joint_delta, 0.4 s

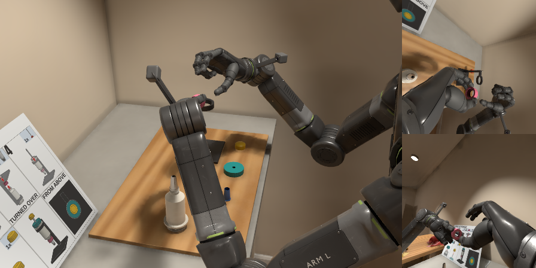R joints 39 13 -3 106 95 -55 -10, 508 -52 313, 6 96 -26, 56 18 81, 50, tips 15 14 125, 24 79 126, 6 80 125, -10 40 66, -22 39 60. L joints 54 24 -21 108 75 -77 106, 513 24 287, -11 -99 -5, -76 5 64, 26, tips 16 -26 125, 24 -65 125, 6 -67 125, -10 -43 56, -22 -42 51. Torso joints 226. Base. Camera 153 815 700, 35 -80 -49, -92 -40 -1

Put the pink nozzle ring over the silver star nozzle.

R490493456477553551453499t500500500i500500500m500499500r500500500l500500500 L441486538535493549579485t501489498i499507498m500505498r500500500l501501501 B500500500
